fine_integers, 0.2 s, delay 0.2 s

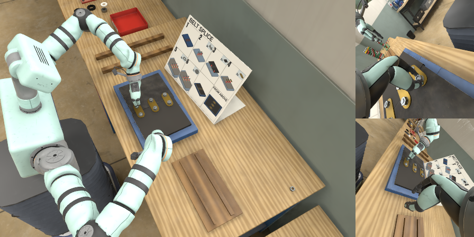R 433 -266 999, 0 0 -100, 41 91 0, 17, tips 13 19 105, 13 60 106, 5 36 62. L 450 16 911, 1 1 -100, 22 97 1, 5, tips 15 -28 104, 13 -52 106, 5 -37 53. Base. Camera 290 -717 1887, 25 50 -83, 90 -44 0
43273,-26598,99910,6667,30684,47,1665,1256,1885,10487,1322,5978,10550,535,3643,6243,44982,1575,91118,3499,31107,174,475,1455,-2761,10393,1328,-5244,10557,541,-3749,5336,0,0,0

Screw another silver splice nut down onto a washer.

43197,-26665,99903,6663,30685,45,1689,1257,1895,10487,1319,5966,10547,537,3659,6202,44964,1421,91200,10581,29548,-67,0,1431,-3680,10136,1494,-4062,10186,539,-3758,5336,11,6,4
